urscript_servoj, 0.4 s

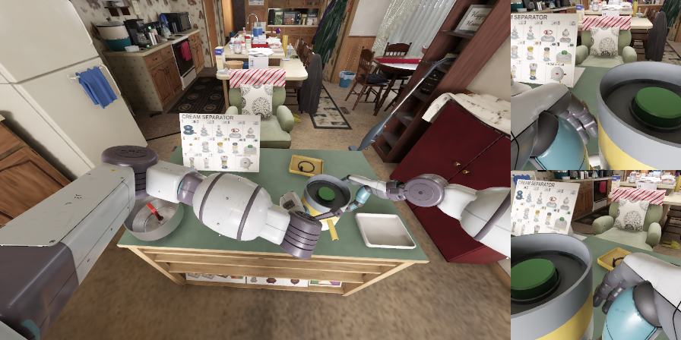R joints 42 81 -42 116 89 -30 21, 576 -324 905, -10 49 -87, 98 21 1, 50, tips 21 23 153, 30 93 154, 6 93 155. L joints 94 17 -105 125 19 -95 147, 523 -168 904, 21 -45 -87, -91 -41 0, 50, tips 22 -23 153, 30 -93 155, 5 -93 154. Torso joints 491. Base. Head 0 45. Camera 191 0 1459, 71 0 -71, 0 -100 0
servoj([0.7311, 1.4068, -0.7359, 2.0290, 1.5529, -0.5275, 0.3587]) # right
rq_move(148) # right
set_thumb([0.021, 0.023, 0.153]) # right
set_index([0.030, 0.093, 0.154]) # right
set_middle([0.006, 0.093, 0.155]) # right
servoj([1.6367, 0.2963, -1.8324, 2.1902, 0.3384, -1.6663, 2.5623]) # left
rq_move(148) # left
set_thumb([0.022, -0.023, 0.153]) # left
set_index([0.030, -0.093, 0.155]) # left
set_middle([0.005, -0.093, 0.154]) # left
set_torso([0.491])
set_base([0.000, 0.000, 0.0000])
set_head([0.0016, 0.7840])

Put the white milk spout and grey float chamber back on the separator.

servoj([0.7936, 1.4597, -0.6860, 2.1047, 1.5790, -0.6028, 0.4438]) # right
rq_move(151) # right
set_thumb([0.027, 0.023, 0.154]) # right
set_index([0.030, 0.092, 0.155]) # right
set_middle([0.006, 0.092, 0.154]) # right
servoj([1.7109, 0.3092, -1.7426, 2.2525, 0.4519, -1.7115, 2.5301]) # left
rq_move(152) # left
set_thumb([0.027, -0.024, 0.153]) # left
set_index([0.031, -0.091, 0.155]) # left
set_middle([0.005, -0.093, 0.155]) # left
set_base([0.000, 0.000, 0.0002])
